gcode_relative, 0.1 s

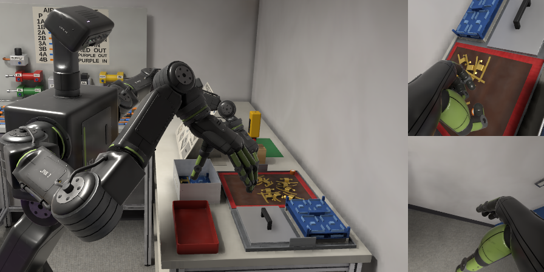R 462 -169 363, 0 0 -100, 100 0 0, 96, tips 15 -12 123, 21 106 124, 4 106 125, -13 107 122, -28 104 102. L 411 537 96, -8 0 -100, -96 25 8, 14, tips 17 -26 107, 17 -68 108, 7 -43 74, -10 -40 66, -22 -39 59. Base. Camera 612 -1026 754, -21 92 -33, 97 24 5

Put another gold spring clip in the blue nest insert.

T2 G91 G1 X26.0 Y15.8 Z-2.0 A0.2 B-1.7 C6.9 S14.4
